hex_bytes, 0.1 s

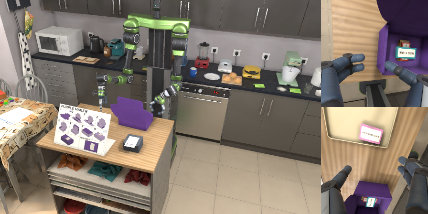R -451 1129 1842, 2 100 0, 5 0 100, 108, tips 0 -63 145, 12 62 147, -12 62 147. L -1 1124 1746, -27 93 -27, -93 -17 33, 40, tips 0 29 129, 12 -28 131, -12 -28 130. Base. Camera 1249, 2 52 85, 100 -4 0

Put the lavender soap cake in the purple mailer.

8B77CD8007FA80D8C9244800800800800800800800800800800800800800800800AE2800800800800800800800800800800800800
